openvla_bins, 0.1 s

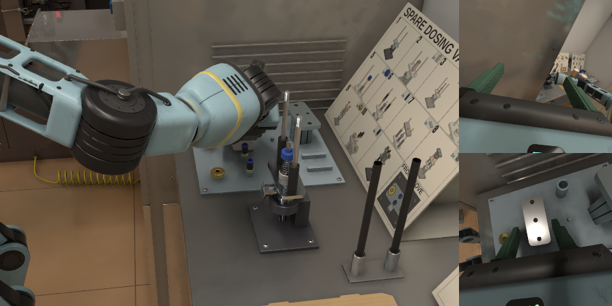R 27 -44 1148, -9 29 95, 99 -4 10, 58. L -340 -619 1073, 90 35 -25, -40 46 -80, 110. Base. Camera 646, 2 -83 -56

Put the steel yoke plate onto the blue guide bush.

128 132 130 128 128 128 134 128 128 128 128 128 128 255 128 128 128
